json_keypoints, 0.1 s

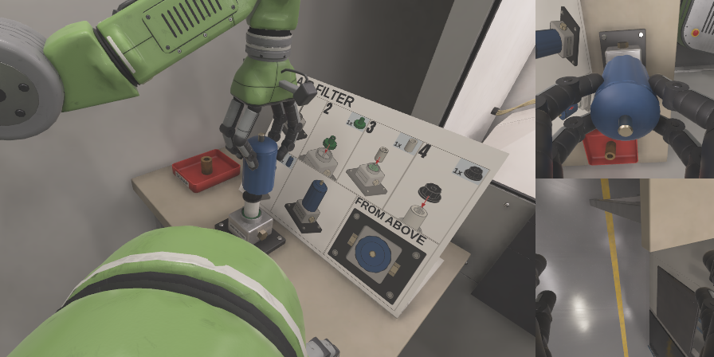R 442 -117 997, 33 8 -94, 92 21 34, 126, tips 18 -74 147, 18 74 147, -18 74 147, -18 -74 147. L 553 201 1087, 0 0 -100, -98 -19 0, 36, tips 19 26 146, 18 -25 145, -18 -26 146, -18 26 145. Base. Camera 360 -178 1338, 40 71 -58, 90 -43 8
{"right": {"points": [401.6, -126.1, 1110.2, 374.9, -132.2, 972.4, 508.7, -101.8, 1022.6], "thumb": [18.4, -73.9, 146.7], "index": [18.4, 73.7, 146.7], "middle": [-18.4, 73.7, 146.7], "ring": [-18.4, -73.7, 146.7]}, "left": {"points": [552.7, 201.5, 1206.7, 525.8, 195.6, 1086.7, 580.3, 206.3, 1086.8], "thumb": [18.9, 26.4, 145.5], "index": [18.4, -25.2, 145.4], "middle": [-18.4, -25.7, 145.7], "ring": [-18.4, 25.9, 145.4]}, "base": [0.0, 0.0, 0.000]}

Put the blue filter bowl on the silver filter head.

{"right": {"points": [401.4, -126.2, 1110.2, 374.8, -132.4, 972.4, 508.6, -101.9, 1022.6], "thumb": [18.4, -73.8, 146.7], "index": [18.4, 73.6, 146.7], "middle": [-18.4, 73.6, 146.7], "ring": [-18.4, -73.6, 146.7]}, "left": {"points": [551.5, 213.7, 1202.9, 533.6, 204.3, 1082.9, 570.2, 222.2, 1082.9], "thumb": [18.8, 4.7, 137.1], "index": [18.4, 4.6, 133.5], "middle": [-18.4, 5.2, 132.2], "ring": [-18.4, -4.8, 132.7]}, "base": [-0.1, -0.1, 0.000]}
